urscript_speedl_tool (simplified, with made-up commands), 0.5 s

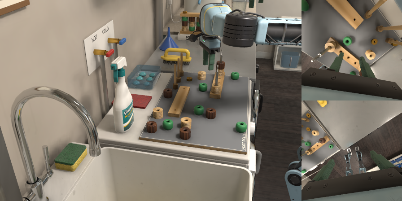R 473 336 1512, 0 100 0, 60 0 80, 110. L 228 540 1284, 0 100 0, -23 0 97, 49. Base. Camera 1509, -2 48 88, 100 3 0

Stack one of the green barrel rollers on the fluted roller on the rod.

right: speedl(in_tool([0.000, 0.000, 0.000, 0.00, 0.00, 0.00]), a=5)
right: rq_move(0)
left: speedl(in_tool([0.050, -0.044, 0.091, -0.01, 0.00, 0.18]), a=5)
left: rq_move(142)
set_base([0.000, 0.000, 0.000])
